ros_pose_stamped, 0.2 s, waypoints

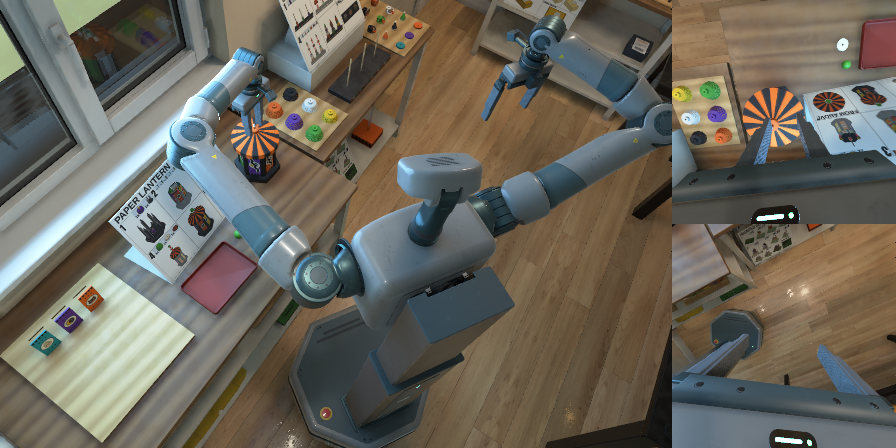R 360 -483 475, 0 0 -100, 0 -100 0, 128. L 717 159 264, -1 0 -100, -57 82 0, 46. Base. Camera -291 456 1490, 42 -28 -87, -41 -91 9
right_pose: {position: {x: 0.3603, y: -0.4835, z: 0.4752}, orientation: {x: -1.000, y: 0.000, z: 0.001, w: 0.001}}
right_gripper: {position: 0.1280}
left_pose: {position: {x: 0.7171, y: 0.1588, z: 0.2645}, orientation: {x: 0.297, y: -0.955, z: 0.000, w: 0.006}}
left_gripper: {position: 0.0459}
base: {forward: 0.0000, left: 0.0000, turn_left: 0.000}

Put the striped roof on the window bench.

right_pose: {position: {x: 0.3603, y: -0.4840, z: 0.4749}, orientation: {x: -1.000, y: 0.000, z: 0.001, w: 0.001}}
left_pose: {position: {x: 0.7508, y: 0.1466, z: 0.2554}, orientation: {x: 0.245, y: -0.970, z: -0.001, w: 0.003}}
base: {forward: 0.0001, left: -0.0002, turn_left: -0.001}
